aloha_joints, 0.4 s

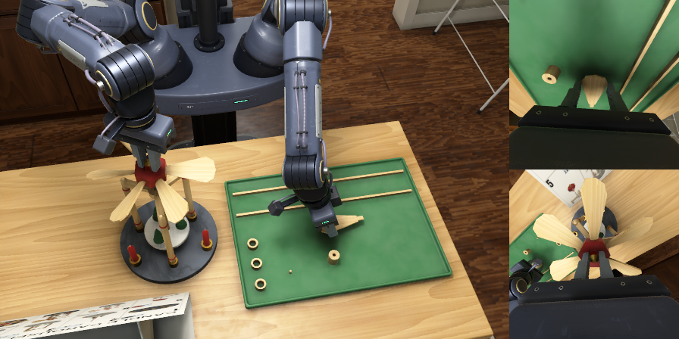R joints 11 46 58 57 -54 104 -118, 560 -166 297, 0 1 -100, -50 -86 -1, 17. L joints -20 61 -22 68 -23 62 112, 594 198 43, -1 34 -94, -100 -4 0, 49. Torso joints 531. Base. Camera 1182 -77 1082, -59 10 -80, 16 99 1
[-0.354, 1.059, -0.390, 1.183, -0.396, 1.084, 1.959, 0.44, 0.190, 0.799, 1.012, 0.989, -0.951, 1.819, -2.062, 0.15, 0.531, 0.000, 0.000, 0.000]

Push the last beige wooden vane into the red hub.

[-0.356, 1.054, -0.390, 1.178, -0.395, 1.096, 1.954, 0.35, 0.190, 0.799, 1.011, 0.990, -0.951, 1.819, -2.062, 0.00, 0.531, 0.000, 0.000, 0.000]
